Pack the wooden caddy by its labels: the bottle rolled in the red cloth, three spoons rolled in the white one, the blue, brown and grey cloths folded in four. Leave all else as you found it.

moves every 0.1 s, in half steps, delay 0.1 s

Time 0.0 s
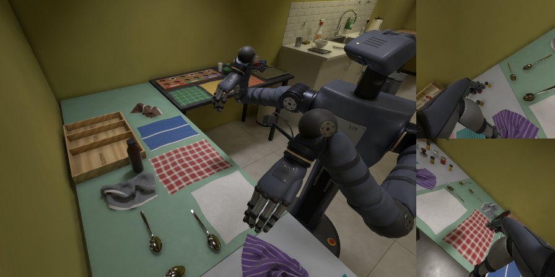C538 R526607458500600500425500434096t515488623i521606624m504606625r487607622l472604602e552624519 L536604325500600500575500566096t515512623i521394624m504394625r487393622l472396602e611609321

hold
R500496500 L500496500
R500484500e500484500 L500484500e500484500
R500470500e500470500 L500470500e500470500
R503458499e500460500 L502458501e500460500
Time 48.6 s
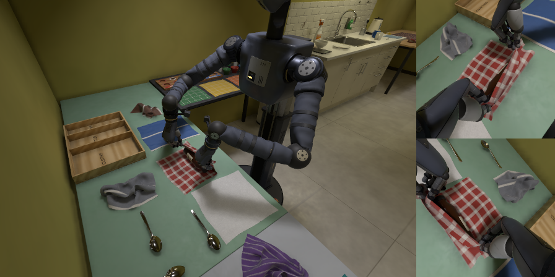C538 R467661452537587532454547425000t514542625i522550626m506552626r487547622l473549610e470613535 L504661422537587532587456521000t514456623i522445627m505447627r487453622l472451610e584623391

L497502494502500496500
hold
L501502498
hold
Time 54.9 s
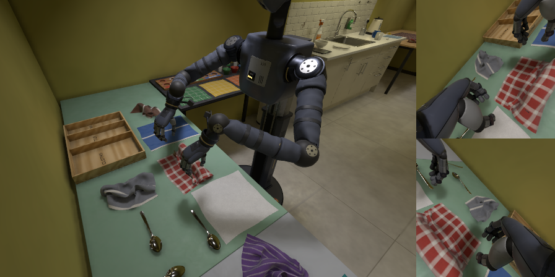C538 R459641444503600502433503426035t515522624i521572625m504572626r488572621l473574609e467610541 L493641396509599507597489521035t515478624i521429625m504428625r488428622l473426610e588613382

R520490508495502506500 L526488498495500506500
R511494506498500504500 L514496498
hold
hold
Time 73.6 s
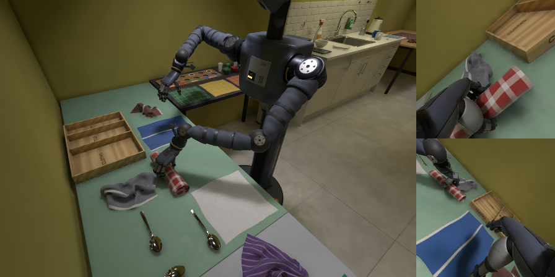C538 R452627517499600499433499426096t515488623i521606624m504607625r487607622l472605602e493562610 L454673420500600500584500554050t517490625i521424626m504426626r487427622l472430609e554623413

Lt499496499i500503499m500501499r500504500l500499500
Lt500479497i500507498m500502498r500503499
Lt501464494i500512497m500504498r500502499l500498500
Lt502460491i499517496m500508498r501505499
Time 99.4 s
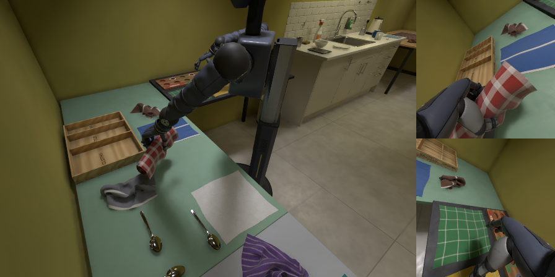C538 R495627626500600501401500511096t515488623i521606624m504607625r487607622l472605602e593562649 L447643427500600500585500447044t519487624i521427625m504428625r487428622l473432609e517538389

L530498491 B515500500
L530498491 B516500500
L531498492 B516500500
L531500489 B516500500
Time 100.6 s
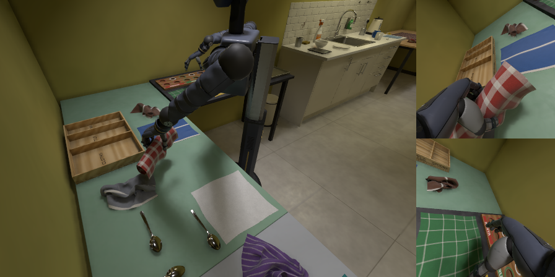C538 R476627633500600501401500511096t515488623i521606624m504607625r487607622l472605602e575562655 L447643427500600500585500447044t519487624i521427625m504428625r487428622l473432609e521541394

L516500495 B508500500
L515498497 B507500500
L513498498 B505500500
L506498497 B504500500
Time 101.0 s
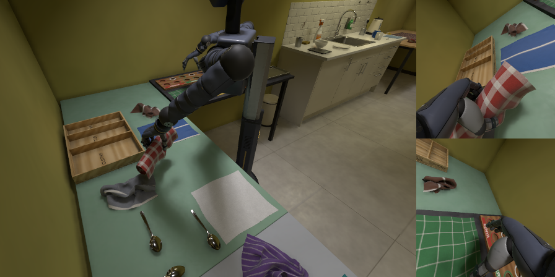C538 R473627634500600501401500511096t515488623i521606624m504607625r487607622l472605602e572562656 L447643427500600500585500447044t519487624i521427625m504428625r487428622l473432609e522541395

L504498497
hold
hold
hold
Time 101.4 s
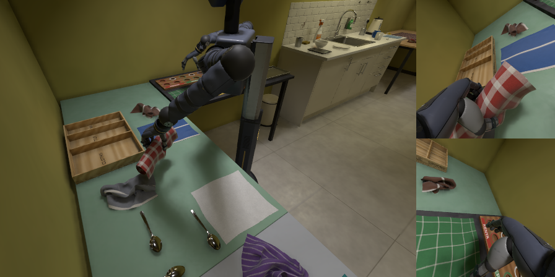C538 R472627634500600501401500511096t515488623i521606624m504607625r487607622l472605602e571562656 L447643427500600500585500447044t519487624i521427625m504428625r487428622l473432609e522541396

hold
hold
hold
hold
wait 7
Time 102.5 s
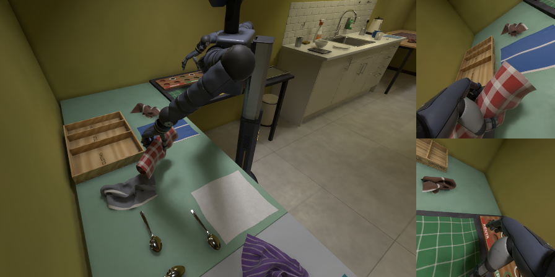C538 R472627634500600501401500511096t515488623i521606624m504607625r487607622l472605602e571562656 L447643427500600500585500447044t519487624i521427625m504428625r487428622l473432609e522541396

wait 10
L486496509500504500500
L469492520499508502500
L452490531497510501500
L438488540496514503500
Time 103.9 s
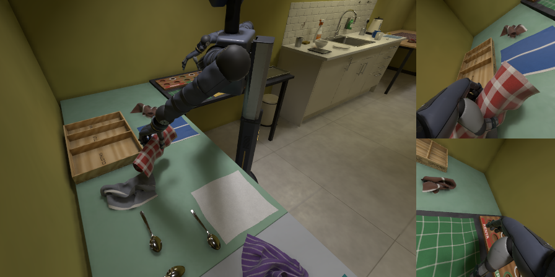C538 R472627634500600501401500511096t515488623i521606624m504607625r487607622l472605602e571562656 L441642431500600499582500442044t519487624i521427625m504428625r487428622l473432609e514540395

L434488544496516503500
L434488544496516503500
L437488544498516504500
L435488543498516504500
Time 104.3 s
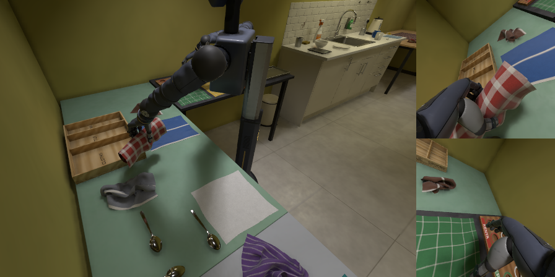C538 R472627634500600501401500511096t515488623i521606624m504607625r487607622l472605602e571562656 L426640441498600497574499433044t519487624i521427626m504428625r487428622l473432609e499544394

L435490543496516503500
L437494544496516503500
L436494545497516505500
L434494544497516505500
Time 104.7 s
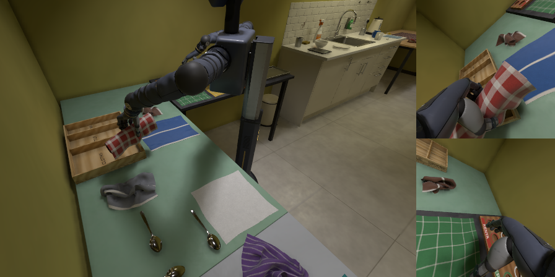C538 R472627634500600501401500511096t515488623i521606624m504607625r487607622l472605602e571562656 L411638450495600495565499424044t519487624i521427625m504428625r487428622l473432609e487555393

L435496543496514503500
L434496544496514503500
L429498549498512504500
L424500551498512504500
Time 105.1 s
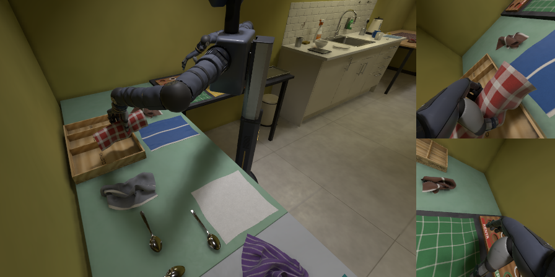C538 R472627634500600501401500511096t515488623i521606624m504607625r487607622l472605602e571562656 L396638460493600493557499418044t519487624i521427625m504428625r487428622l473432609e473572397

L420500553498510504500
L417500556498510504500
L418502558497510501500
L418502558497510501500
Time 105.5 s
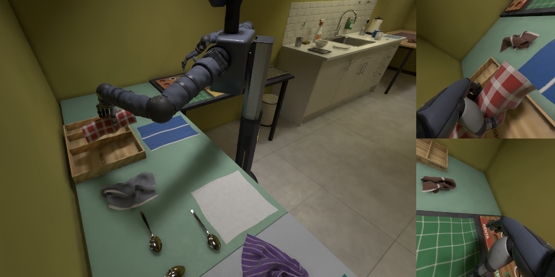C538 R472627634500600501401500511096t515488623i521606624m504607625r487607622l472605602e571562656 L378639473491599492550498413044t519487624i521427626m504428625r487428622l473432609e457588410

L421504556498510504500
L426506551498510504500
L434508544498510504500
L444508538498510504500
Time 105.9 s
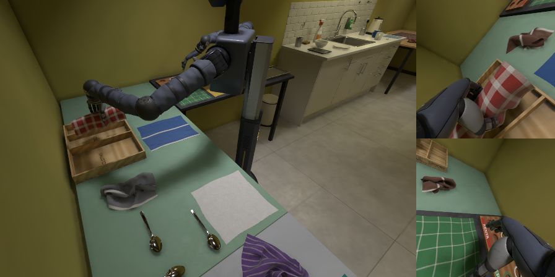C538 R472627634500600501401500511096t515488623i521606624m504607625r487607622l472605602e571562656 L361640484490599492543497410044t519487624i521427626m504428625r487428622l473432609e443594427

L457508530497510505500
L470512523497510505500
L485524512
L495538506499504502500
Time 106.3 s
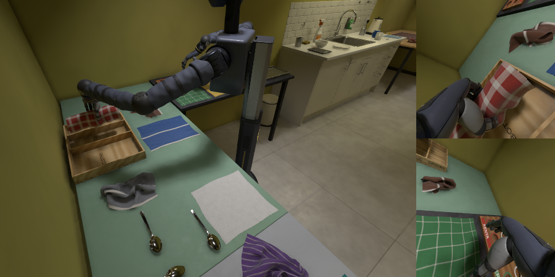C538 R472627634500600501401500511096t515488623i521606624m504607625r487607622l472605602e571562656 L354644489487599491537497407044t519487624i521427626m504428625r487428622l473432609e437596437

L499554502e501516512
L499562502e500516513
L500554500
L500538500
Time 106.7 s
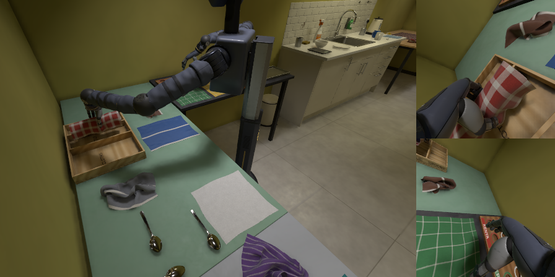C538 R472627634500600501401500511096t515488623i521606624m504607625r487607622l472605602e571561656 L353657490487599491536497407044t519487624i521427626m504428625r487428622l473432609e438600440

L501516498
L502502501
hold
hold
hold
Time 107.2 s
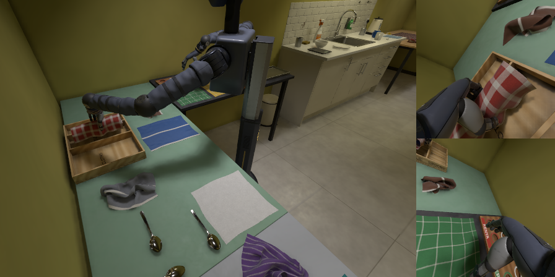C538 R472627634500600501401500511096t515488623i521606624m504607625r487607622l472605602e571561656 L353659490486599491536497407044t519486624i521427626m504428625r487428622l473432609e438601441

hold
hold
L502498501
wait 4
L500502500
L500508500
L500514500
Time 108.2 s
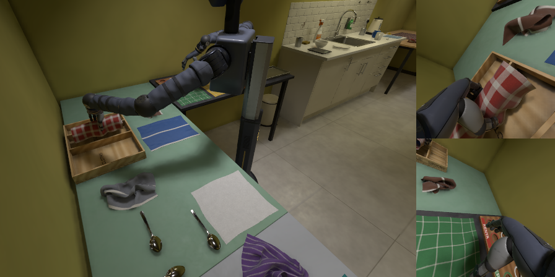C538 R472627634500600501401500511096t515488623i521606624m504607625r487607622l472605602e571561656 L353660490486599491536497407044t519486624i521427626m504428625r487428622l473432609e438601441

L500518500
L500518500498500499500
L501518498
L501516498
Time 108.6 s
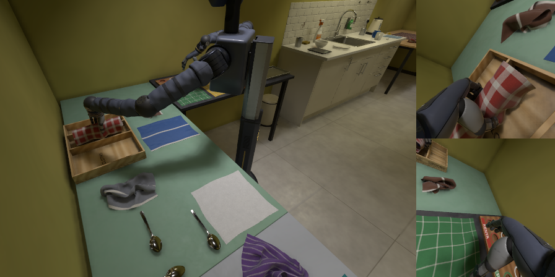C538 R472627634500600501401500511096t515488623i521606624m504607625r487607622l472605602e571561656 L353665490487599491536496407044t519486624i521427626m504428625r487428622l473432609e438603443

L501514498
L501512498
L502512496
L505514494
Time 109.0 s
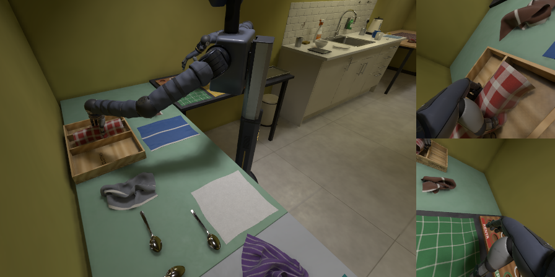C538 R472627634500600501401500511096t515488623i521606624m504607625r487607622l472605602e571561657 L353668489487599491536496407044t519487624i521427626m504428625r487428622l473432609e438604444

L507514490
L506508488
L508504489
L507502490
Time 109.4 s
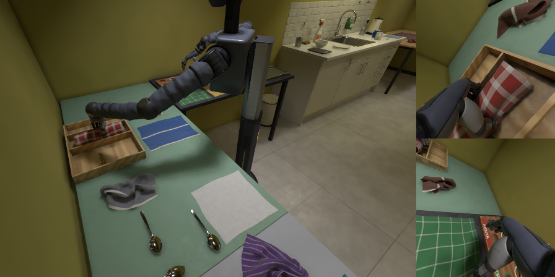C538 R472627634500600501401500511096t515488623i521606624m504607625r487607622l472605602e571561656 L355670487487599491536496407044t519487624i521427626m504428625r487428622l473432609e440605442

L506502492
hold
L501500498501500498500
hold
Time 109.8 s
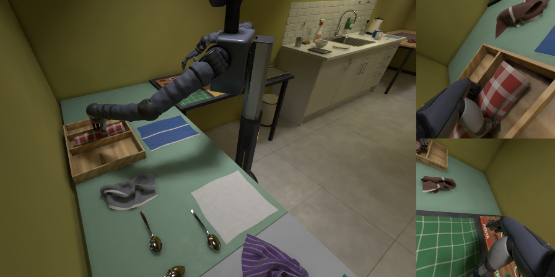C538 R472627634500600501401500511096t515488623i521606624m504607625r487607622l472605602e571561656 L356671486488599491536496407044t519487624i521427626m504428625r487428622l473432609e440605441

hold
L500496500
hold
L500500500
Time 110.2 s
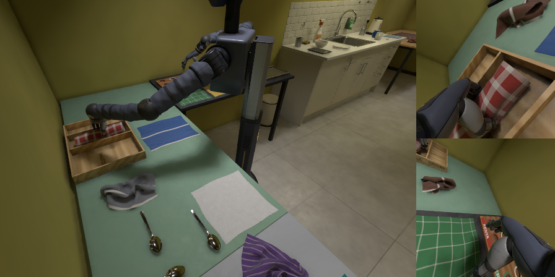C538 R472627634500600501401500511096t515488623i521606624m504607625r487607622l472605602e571561656 L356671486488599491536496407044t519487624i521427626m504428625r487428622l473432609e440605441

L501504498
L501504498499500502500
L502504501
L502504501
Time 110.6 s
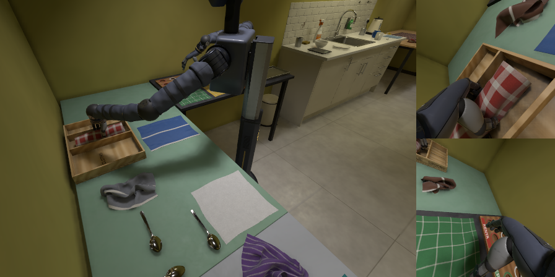C538 R472627634500600501401500511096t515488623i521606624m504607625r487607622l472605602e571561656 L356672485487599491536496407044t519487624i521427626m504428625r487428622l473432609e440606441

L501504498
L501504498
L500504500
L500506500
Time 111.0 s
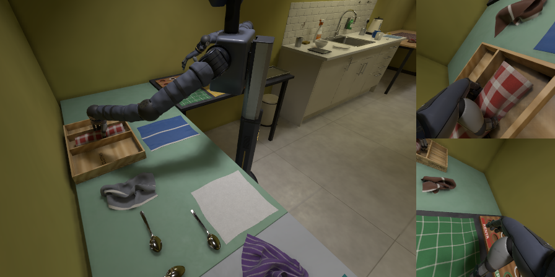C538 R472627634500600501401500511096t515488623i521606624m504607625r487607622l472605602e571561656 L356673485487599491536496407044t519486624i521427626m504429625r487428622l473432609e440606442

L501506498
L500498500
hold
L500500500
